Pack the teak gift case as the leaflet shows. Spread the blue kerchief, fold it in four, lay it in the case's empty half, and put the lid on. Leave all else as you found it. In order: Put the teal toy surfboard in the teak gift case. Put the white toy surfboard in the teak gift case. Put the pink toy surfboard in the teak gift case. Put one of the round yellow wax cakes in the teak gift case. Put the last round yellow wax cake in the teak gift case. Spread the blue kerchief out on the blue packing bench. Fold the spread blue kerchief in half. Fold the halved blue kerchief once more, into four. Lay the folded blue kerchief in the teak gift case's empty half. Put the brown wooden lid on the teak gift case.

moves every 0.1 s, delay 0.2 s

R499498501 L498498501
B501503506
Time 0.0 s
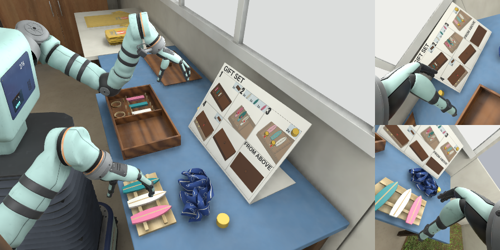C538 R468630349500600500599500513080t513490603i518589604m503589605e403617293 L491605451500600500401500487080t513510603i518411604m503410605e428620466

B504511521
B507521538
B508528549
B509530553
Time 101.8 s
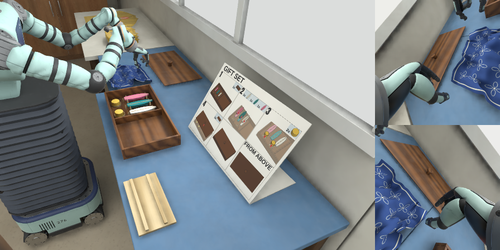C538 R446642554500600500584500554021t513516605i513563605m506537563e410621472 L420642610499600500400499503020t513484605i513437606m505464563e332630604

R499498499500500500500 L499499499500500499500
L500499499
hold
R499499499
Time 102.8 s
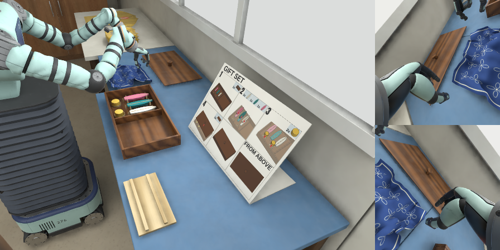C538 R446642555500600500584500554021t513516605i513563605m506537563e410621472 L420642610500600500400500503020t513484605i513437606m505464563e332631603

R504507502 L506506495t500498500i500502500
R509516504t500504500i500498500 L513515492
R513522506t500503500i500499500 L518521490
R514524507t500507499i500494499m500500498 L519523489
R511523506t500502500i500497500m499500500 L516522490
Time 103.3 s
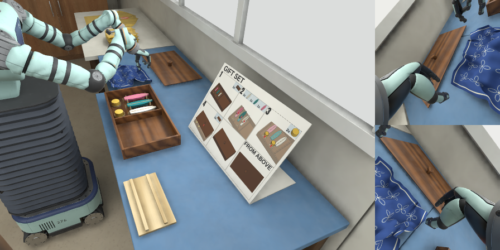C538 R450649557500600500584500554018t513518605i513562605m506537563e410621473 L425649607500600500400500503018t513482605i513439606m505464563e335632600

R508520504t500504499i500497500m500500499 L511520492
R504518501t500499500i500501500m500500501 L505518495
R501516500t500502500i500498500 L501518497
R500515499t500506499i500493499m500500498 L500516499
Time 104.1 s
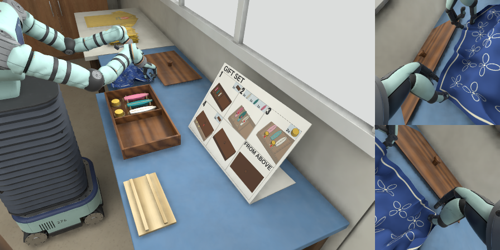C538 R454665559500600500584500554009t513524604i513555605m505536561e407622476 L431665604500600500400500503018t513482605i513439606m505464563e337635595

Rt500501500i500499500 Lt500497500i500505500
Rt500504499i500497499 Li500504499
Rt500508498i500492498m500500498 Lt501493498i501509498m500500498
Rt501513497i501488497m500500497 Lt501488497i502514497m500500497
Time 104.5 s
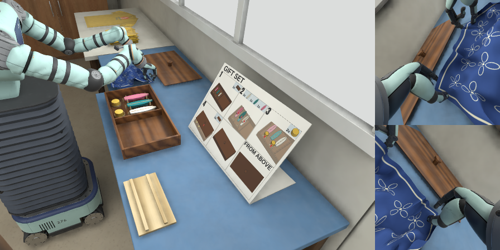C538 R454665559500600501584500554011t513523604i513556605m505536562e407622476 L431665604500600500400500503016t513480605i512440606m505464563e337635595

Rt501511497i501489497 Lt501486497i502513497
Rt501508498i501493498m500500497 Lm500500497
Rt501505499i501495499 L499499499t499506502i498495502m500500502
Rm500500497 Lt499504503i498495503
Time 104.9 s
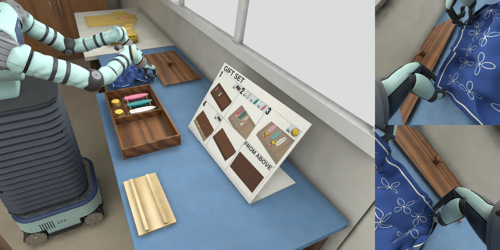C538 R454665559500600500584500554000t513533602i514546603m505536559e407622476 L431665604500600500400500503000t513469602i514453603m505464560e337635595

Rt500506498i501495498 Lt499503501i499498501
Rt500507498i501494498m500500497 Lt501494498i501506498m500500498
Ri501493498 Lt501489496i502512496
Rm500500498 Lt501490497i502510497m500500497
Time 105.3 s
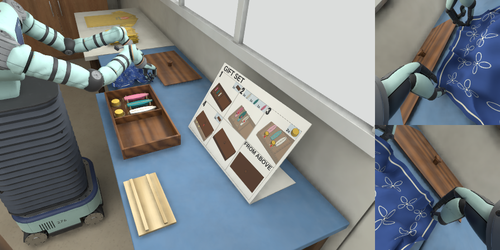C538 R454665559500600500584500554000t514534602i514545603m505537556e407622476 L431665604500600500400500503000t513470604i513451604m505464562e337635595

Rt500507498m500501498 Lm500500497
Rt500508497i501492497
Li501507497m500500497
hold
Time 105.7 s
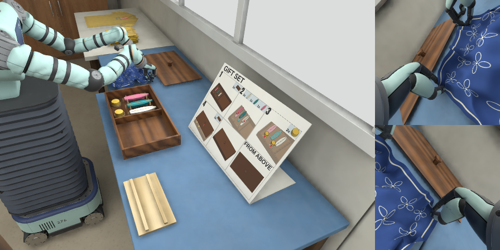C538 R454665559500600500584500554000t514533603i514545604m505537554e407622476 L431665604500600500400500503000t514467603i515455603m505464558e337635595

Lt501492497m500500497
Lt500492497
Lm500499498
hold
Lm500499499
hold
R502498499 L501498503
R504497500 L504496508
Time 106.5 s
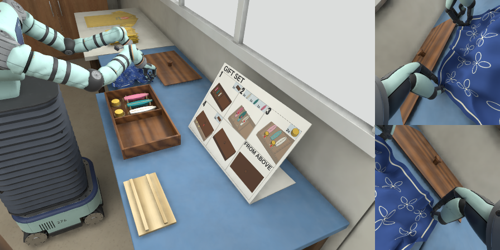C538 R454665559500600500584500554000t514533603i514545604m505538553e407622476 L431665604500600500400500503000t514466603i514455603m505462553e337635595

R505495500 L505494511
R506494500t500509497 L505493512
R505494500 L504494511
R504494500 L504494509
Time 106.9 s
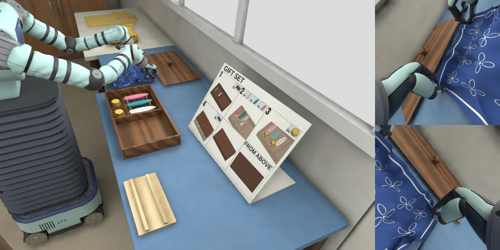C538 R456664559500600500584500554000t514533603i514545604m505538553e408620477 L433664608500600499400500503000t514467603i514455603m506462553e339632596

L502496505
hold
R500498499
hold
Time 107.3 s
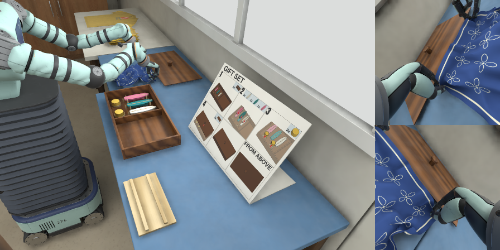C538 R458663560500600500584500554000t513534603i514545604m505538553e408619478 L434663612500600500400500503000t514467603i514455603m506462553e341630597

L500498499
hold
hold
hold
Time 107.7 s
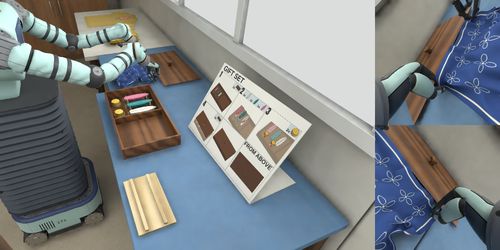C538 R458663560500600500584500554000t513534603i514545604m505538553e408619478 L434663612500600500400500503000t514467603i514455603m506462553e341630597

hold
hold
hold
hold
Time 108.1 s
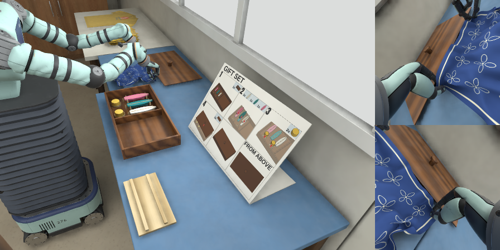C538 R458663560500600500584500554000t513534603i514545604m505538553e408619478 L434663612500600500400500503000t514467603i514455603m506462553e341630597

hold
hold
hold
hold
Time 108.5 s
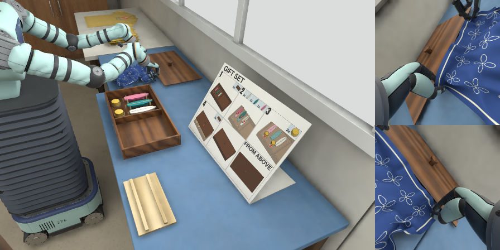C538 R458663560500600500584500554000t513534603i514545604m505538553e408619478 L434663612500600500400500503000t514467603i514455603m506462553e341630597

hold
hold
hold
hold
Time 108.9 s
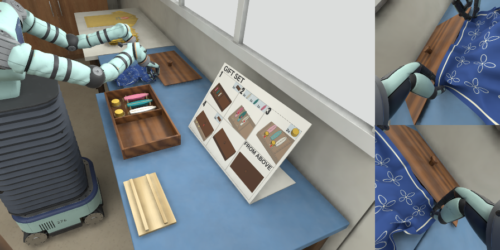C538 R458663560500600500584500554000t513534603i514545604m505538553e408619478 L434663612500600500400500503000t514467603i514455603m506462553e341630597

hold
hold
hold
hold
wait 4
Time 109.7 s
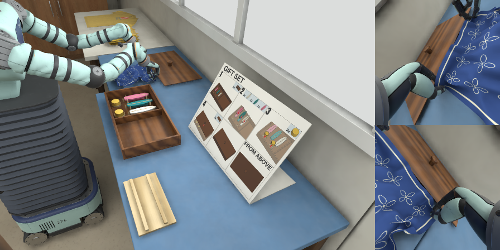C538 R458663560500600500584500554000t513534603i514545604m505538553e408619478 L434663612500600500400500503000t514467603i514455603m506462553e341630597

hold
hold
hold
hold
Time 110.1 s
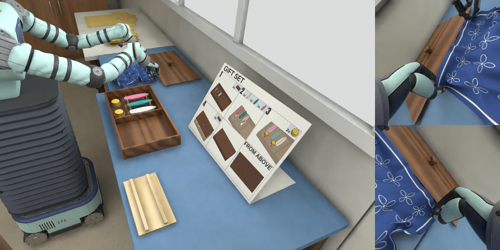C538 R458663560500600500584500554000t513534603i514545604m505538553e408619478 L434663612500600500400500503000t514467603i514455603m506462553e341630597

hold
hold
hold
hold
hold
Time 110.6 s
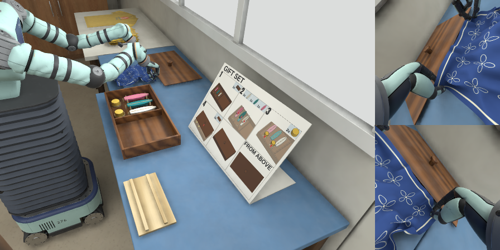C538 R458663560500600500584500554000t513534603i514545604m505538553e408619478 L434663612500600500400500503000t514467603i514455603m506462553e341630597

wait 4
R496490498500500497500 L496490498502501497500
R492482496500500495500 L492481496503502494500
R487476494500500493500e503503489 L487474494504503492500
R483472493501501491500 L482471493505504490500
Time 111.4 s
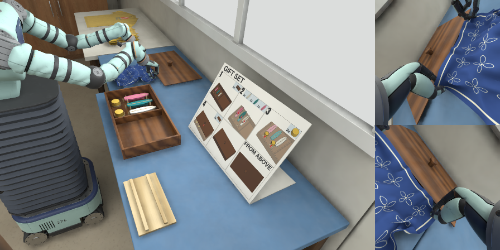C538 R456658559505600500584496554000t513534603i514545604m505538553e409620476 L432658611506600503400506505000t514467603i514455603m506462553e338632598

R478472491501501491500 L476472491505504489500e474513502
R473475490500501492500 L472475489504504490500
R471480489500501492500 L470480488504504491500
R471486488501501492500 L470486488504503492500
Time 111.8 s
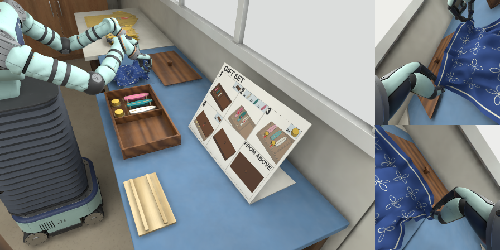C538 R446647556519598502583483553000t513534603i514545604m505538553e408624470 L422646607522597510403521512000t514467603i514455603m506462553e326637600

R476490490501501494500 L475490491503502493500
R483494493500501496500 L483493493502502495500
R491497496 L491497496
L497499498
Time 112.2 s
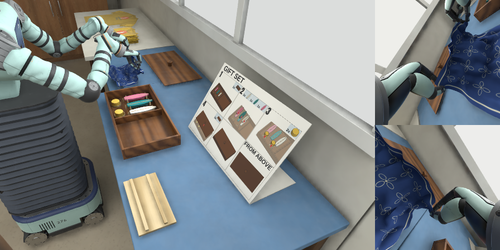C538 R438643552527596503582475552000t513534603i514545604m505538553e405630467 L413643604532594514406529516000t514467603i514455603m506462553e314642599

hold
hold
hold
hold
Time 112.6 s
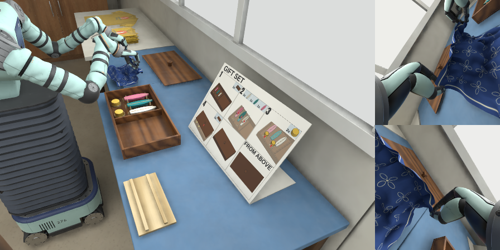C538 R438644552527596502582476552000t513534603i514545604m505538553e404631467 L413643604531594513406529516000t514467603i514455603m506462553e313642599

hold
hold
hold
hold
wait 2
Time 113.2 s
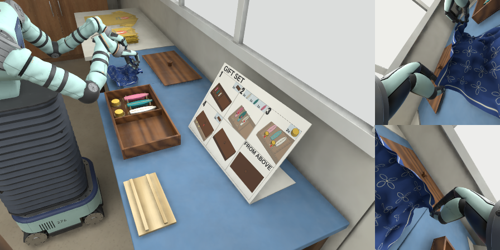C538 R437644552527596502582476552000t513534603i514545604m505538553e404631468 L413643604531594513406529516000t514467603i514455603m506462553e313642599

hold
hold
hold
hold
hold
L500498499501500500500
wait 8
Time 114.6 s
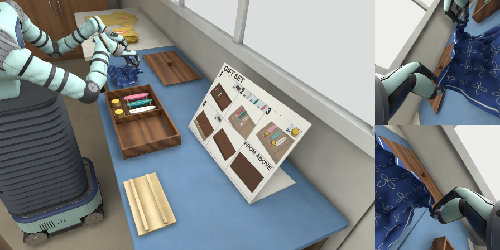C538 R437644552527596502582476552000t513534603i514545604m505538553e404631468 L413643604531594514406529517000t514467603i514455603m506462553e313642599

hold
hold
hold
hold
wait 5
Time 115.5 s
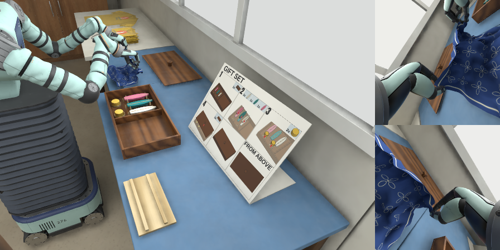C538 R437644552527596502582476552000t513534603i514545604m505538553e404631468 L413643604531594514406529517000t514467603i514455603m506462553e313642599

hold
hold
hold
hold
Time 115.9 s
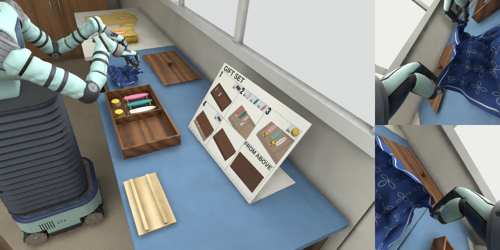C538 R437644552527596502582476552000t513534603i514545604m505538553e404631468 L413643604531594514406529517000t514467603i514455603m506462553e313642599

hold
hold
hold
R490500495500500498500 L489500495501501497500
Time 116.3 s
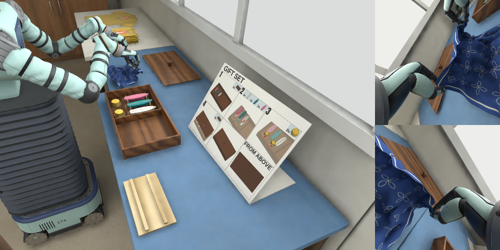C538 R437644552527596502582476552000t513534603i514545604m505538553e404631468 L413643604531594514406529517000t514467603i514455603m506462553e313642599

R480503492500500495500e495509493 L477503491503502495500
R474505489501500493500 L470505489504503493500e466514487
R471507487501500493500 L467508488504503492500
R471512487501501493500 L467512488505503492500
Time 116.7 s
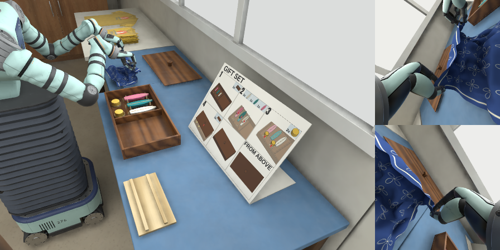C538 R431645549533594503580470552000t513534603i514545604m505538553e402634464 L405645601538591516408535520000t514467603i514455603m506462553e303646596

R473517489501501492500 L469517489506503491500
R476522491501500491500 L474523490506503490500
R481525492501500491500t501509497e493508488 L479526492506503490500
R487522494501500493500e497504491 L485523494505503492500
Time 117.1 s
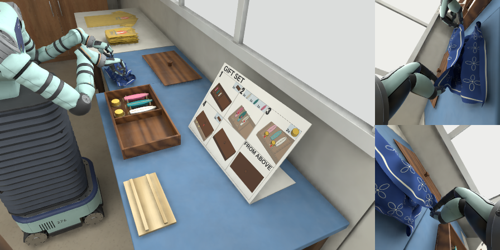C538 R418654544546589505575458550000t513534603i514545604m505538553e395642459 L391654596553582523416546529000t514467603i514455603m506462553e282650586

R493517496501500495500 L491518496504502494500
R497512497500500497500i502491497 L496513498502501497500
R498510498 L498510499
Rt500503498i500496498m500500502 L499505499t500497499i500502499m500500502e499501497
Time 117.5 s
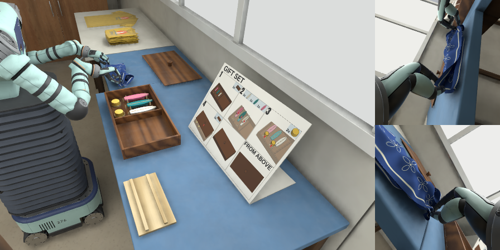C538 R416661543552585506572452550000t513534603i514546604m505538553e394643456 L388661595559577525420550533000t514467603i514455603m506462553e273649582

Rt500493501i499508501m500499506 Lt499507501i499492501m500501506
Rt499486501i498515501m500499505 Lt499514502i498485502m500501505
Rt500484501i499516501m500500507 Lt499515502i498485502m500501507
R500499499t500489501i499510501 Lt500510501i499491501
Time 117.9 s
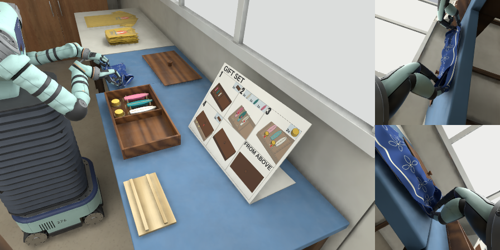C538 R415663543552585506572452550003t513528604i514551605m505537558e393643456 L388663595559577525420550533003t513472604i513448604m506463558e273649581

Rt500495500m500499503
Rm500500501 Lt500505500
Rt500497501i500499500
R499499499t500496501 Lt500505500
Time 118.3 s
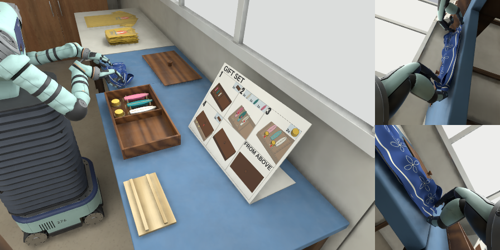C538 R415663543552585506572452550016t513520604i513561606m505536562e393643456 L388663595559577525420550533015t512479604i512440605m506464562e273649581

R498498499 L499497499t501505501
R495490496t500495501 L495490497t501506501
R492482494 L491481495
R492478497502500502500t500499500 L492477495500502501500t500499500
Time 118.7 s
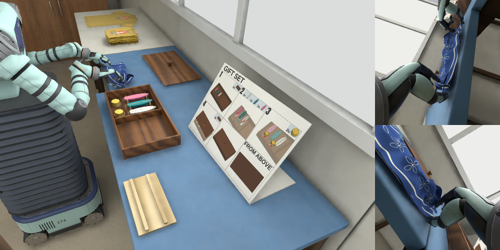C538 R414661542552585506572453550018t513518605i513561606m505537562e393644455 L387661595559577525420550533019t513483605i512440605m506464562e272649581

R493479500504501505500t500501500e498501505 L496479497500504504500
R497485503506501509500 L502485500500508508500
R501490504507501512500 L505490501500511510500
R503493506509501513500 L506492502500512512500t500499500
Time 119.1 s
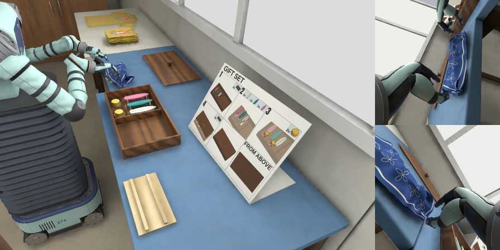C538 R412653542545589510576456547019t513517605i513561606m505537562e391645457 L385653593555580521420545539019t513483605i512439605m506464562e273645589

R503493507509501513500t500499500i500502500 L507491502500512512500t500501500i500498500
R503493507509501514500 L508492502499512512500e525475535
R504494507510501514500i500501500 L508492501499512512500t500502500i500498500e527476530
R504494507510501514500t500496500i500504500 L509492502500512512500t500504500i500496500
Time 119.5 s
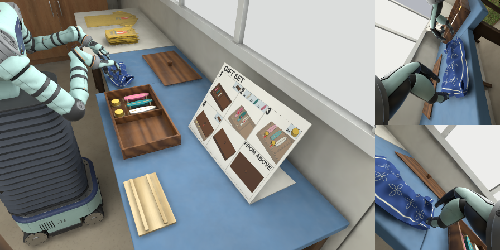C538 R412651546525594521585468541020t513517605i513562606m505537562e390645458 L388651595543590512421531553020t513483605i512438605m506464562e282634607

R504494508509501514500 L509492502500512513500
R504494508509501514500e504497502 L509492502500512513500
R503494507510501513500e511494499 L509493502500512512500
R504494507510501513500e513492497 L509493501499512512500
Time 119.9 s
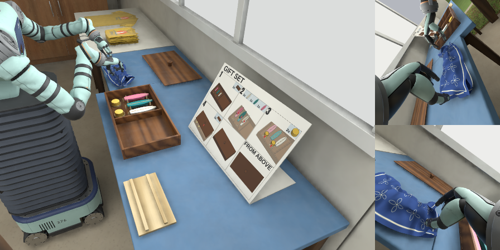C538 R414649551505594534592482536025t512513605i513565606m505537562e390645459 L392648596526596505427516567025t513487605i512435605m506464562e294623618

R504495507509501514500e509494499 L509492502499511512500
R503495507509501513500 L508492501500511511500
R503495507508500512500 L507493501500510510500
R502496505506500509500 L506494501500508508500
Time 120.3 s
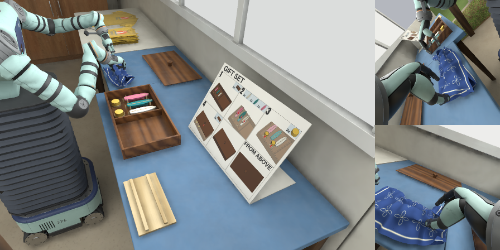C538 R415647555484586548594499533025t512513605i513566606m505537562e394643459 L396646597507600501440504580025t513487605i512434605m506464562e308616622

R501497502505501506500 L504496500500506506500
R500498500 L502497499
R500498499501500501500
R499498499
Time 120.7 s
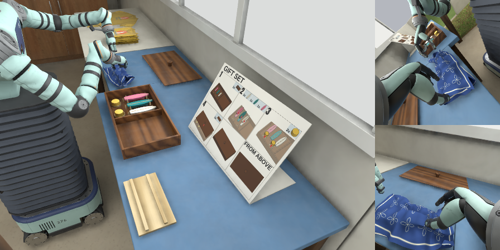C538 R415646557478582553594505533025t512513605i513566606m505537562e393643459 L397645597500600500446500584025t513487605i512434605m506464562e315612622

R499498499
hold
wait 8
R494506505 L498508499501502500500t500498500i500501500
R490514511e501498504 L497518499501505500500t500494499i500505499
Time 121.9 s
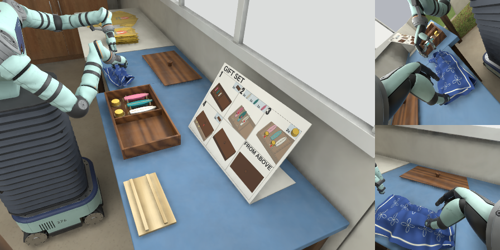C538 R415646557478582553594505533025t512513605i513566606m505537562e393643459 L397645597500600500446500584025t513487605i512434605m506464562e315612622

R489517513e506495503 L497521499500506500500t500498500i500502500
R489518512e502497505 L498521499500505500500
R492516509e498500505 L498519499
R495514506e503497502 L499515498
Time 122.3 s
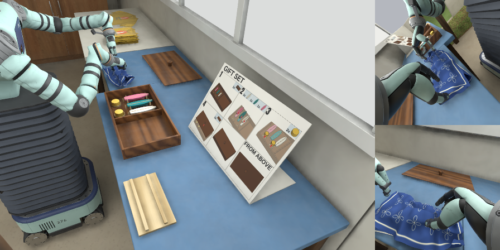C538 R411653562478582553594505533025t512513605i513566606m505537562e394642461 L396653598500600500451500587021t513484604i512437605m506464562e316617620

R496514505e508494500 L499514498
R498513504e505496501 L499514499500500500500
R498513503e500500502 L500513499
R498511502 L500511499
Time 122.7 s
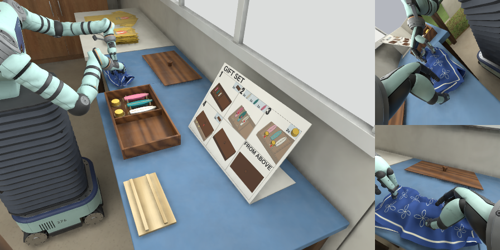C538 R409661566478582553594505533025t512513605i513566606m505537562e395641462 L396662598500600500453500588022t513485605i512436605m506464562e315621618

R498506501 L499506499
Lt500498500i500503500
L500501497t500497500
R500499499 L501501496t500492499i501508499m500500498
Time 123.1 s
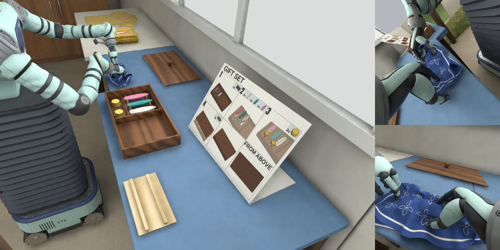C538 R409664567478582553594505533025t512513605i513566606m505537562e394642462 L396665597500600500453500588022t513485605i512437605m506464562e315622617

L502501495t501488498i502512498m500500497
L502501495t501490498i502509498
L501500495t501489498i501510498m500500497
L501500495t501491498i501508498m500500497
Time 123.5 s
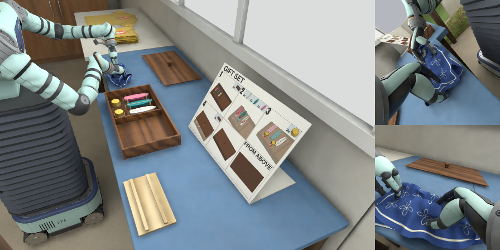C538 R409665567478582553594505533025t512513605i513566606m505537562e394642462 L397665596500600500453500588007t513475603i514447604m506464559e316623616

L501499496
Ri499500499 Lt500494498i500505499m500500497
Lt500496499i500504500
Lt500496499m500500498
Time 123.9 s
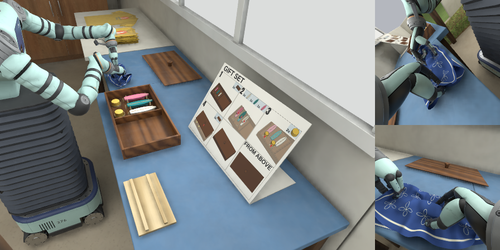C538 R409665567478582553594505533025t512513605i513565605m505537562e394642462 L398665595500600500453500588000t514467601i514454602m506464556e317623616

Lt500495499i501504499m500499498
Lt500494498i501505498
Lt500493498i501506498
Ri500500501 Lm500499499
hold
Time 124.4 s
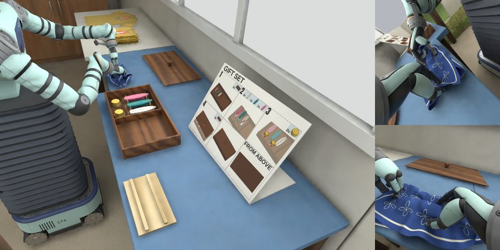C538 R409665567478582553594505533026t512513605i512565605m505537562e394642462 L398665595500600500453500588000t514467602i514455603m506463553e317623616

Ri501500501
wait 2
Ri500501500 Lt500492498
hold
Li501507498
hold
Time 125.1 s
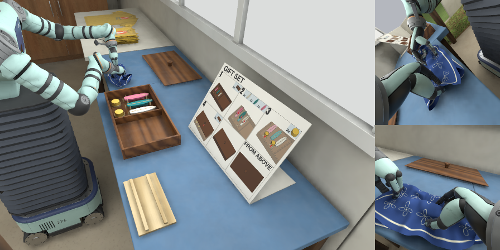C538 R409665567478582553594505533026t512513605i513565606m505537562e394642462 L398665595500600500453500588000t514467603i514454603m506462553e317623616

Lt500492497i501508497
Lt500491497i501508497
Ri499501499
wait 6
Ri500500501
hold
L500498498
Ri500499500 L501491495
Ri501500500 L503482492501499500500
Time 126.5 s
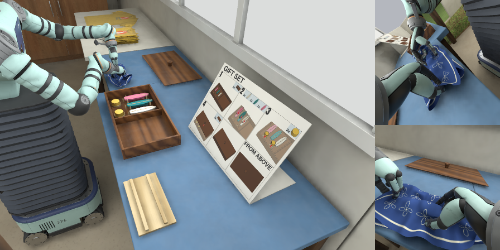C538 R409664567478582553594505533026t512513605i512566606m505537562e394642462 L398664594500600500453500588000t514467603i514455604m506462553e317623616

Ri501500500 L505476489501498500500i502509497
L506473486501498500500
L507473483501498501500
L508475482501498501500t500490496
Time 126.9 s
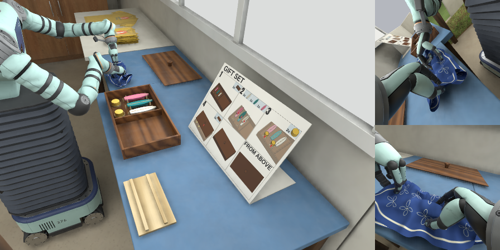C538 R409665567478582553594505533026t512513605i513566606m505537562e394642462 L400654589500600502450498587000t514467603i515455604m506462553e319619618

L509477480502499501500i501509496
Ri499500500 L510479478502499501500
L510481477502498500500
L511484476501498500500
